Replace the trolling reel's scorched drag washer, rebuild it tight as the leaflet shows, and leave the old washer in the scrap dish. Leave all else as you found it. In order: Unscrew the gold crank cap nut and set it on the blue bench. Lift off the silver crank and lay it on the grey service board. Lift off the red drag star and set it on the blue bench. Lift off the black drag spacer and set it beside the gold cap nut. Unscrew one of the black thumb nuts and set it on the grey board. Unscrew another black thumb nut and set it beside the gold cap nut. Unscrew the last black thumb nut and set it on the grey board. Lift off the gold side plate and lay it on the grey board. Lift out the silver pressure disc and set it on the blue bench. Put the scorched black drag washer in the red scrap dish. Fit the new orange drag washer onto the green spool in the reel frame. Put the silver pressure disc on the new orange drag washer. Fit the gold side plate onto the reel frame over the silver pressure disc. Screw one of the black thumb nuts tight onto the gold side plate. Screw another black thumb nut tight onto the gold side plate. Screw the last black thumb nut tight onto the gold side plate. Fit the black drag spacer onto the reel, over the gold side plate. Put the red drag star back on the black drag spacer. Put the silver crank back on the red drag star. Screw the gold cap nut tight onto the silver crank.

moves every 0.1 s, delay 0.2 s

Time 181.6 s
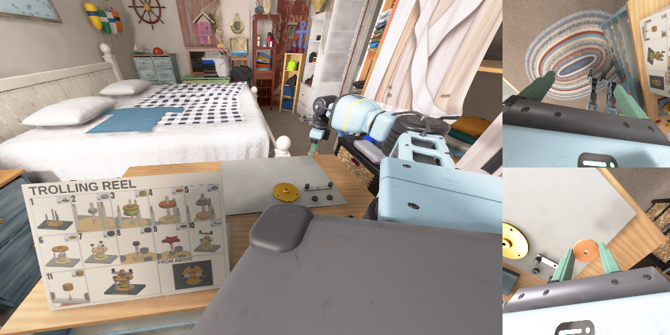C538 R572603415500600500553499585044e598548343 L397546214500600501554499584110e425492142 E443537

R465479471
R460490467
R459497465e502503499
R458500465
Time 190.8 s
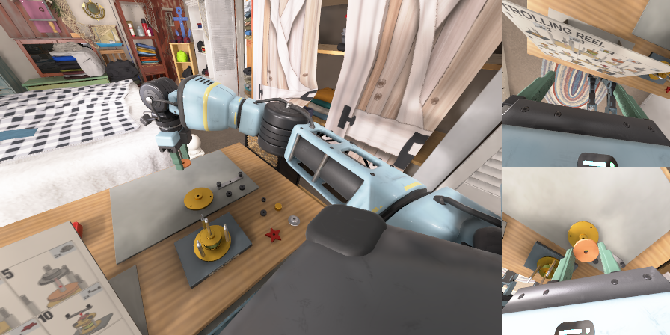C540 R446589360501600500506500600044e519544337 L396546244501600501574499567110e405491166 E458539

R504500494500501500500
R508500487500503501500
R512500479500505501500
R516500472500507500500
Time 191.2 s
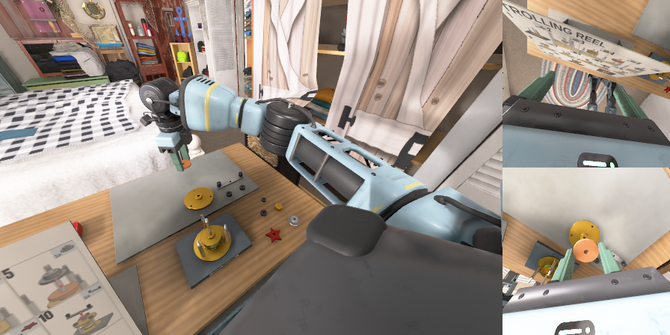C540 R447588358500600500507500600044e520544337 L396546244501600501574499567110e405491166 E458539

R519501468499508500500
R521501465499508500500
R521500464499508499500
R521500464499509499500
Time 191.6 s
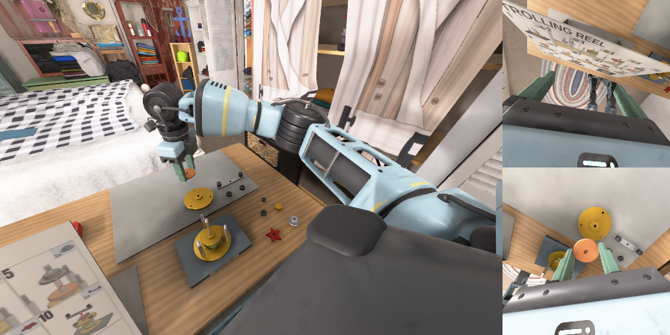C540 R455589346499600501518500598044e530546342 L396546244501600501574499567110e405491166 E458539

R520500465499509500500
R521500465499508500500
R521500465499508499500
R520501465499509499500
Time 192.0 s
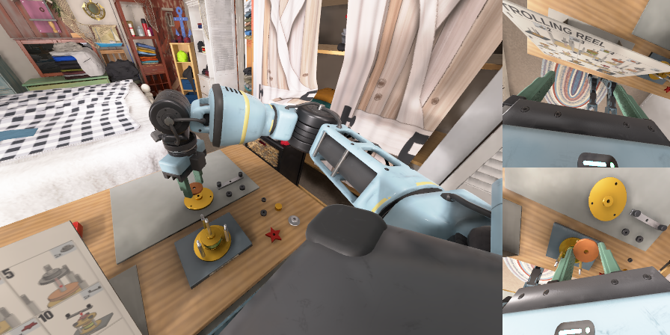C540 R464588331499600501530500595044e538547344 L396546244501600501574499567110e405491166 E458539

R518503467499508500500
R516506472500506500500e506500501
R511510483500504499500
R504511492
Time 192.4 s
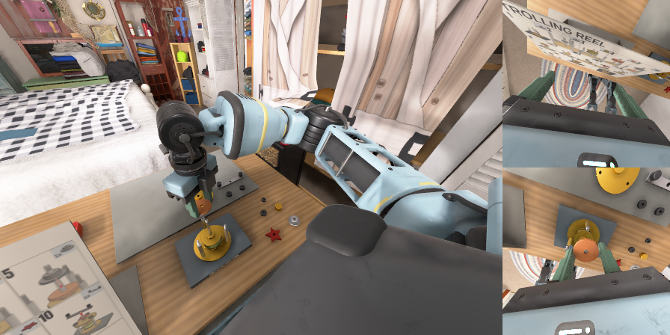C540 R472589318500600500540500592044e542548345 L396546244501600501574499567110e405491166 E458539

R501508498
hold
R500500500
hold
